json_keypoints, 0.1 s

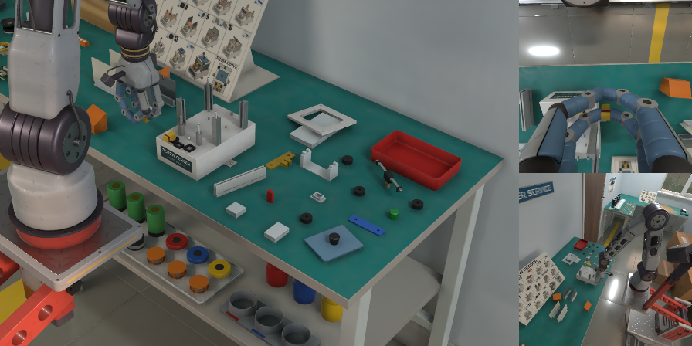R 623 117 122, 1 2 -100, 1 100 2, 0, tips 18 -7 143, 18 2 141, -18 12 145, -18 -11 145. Base. Camera -389 -1053 1100, 62 51 -59, 64 -76 2
{"arm": {"points": [622.5, 114.2, 241.7, 623.0, 106.6, 121.6, 623.2, 126.6, 122.0], "thumb": [18.4, -7.1, 142.6], "index": [18.4, 2.2, 140.8], "middle": [-18.4, 11.7, 144.8], "ring": [-18.4, -11.5, 144.8]}, "base": [0.0, 0.0, 0.000]}

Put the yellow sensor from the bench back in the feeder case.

{"arm": {"points": [632.1, 69.5, 240.9, 632.5, 61.4, 120.8, 632.7, 81.4, 121.1], "thumb": [18.4, 13.7, 129.0], "index": [18.4, -25.7, 120.5], "middle": [-18.4, -27.7, 117.2], "ring": [-18.4, 27.8, 117.2]}, "base": [0.0, 0.3, 0.000]}
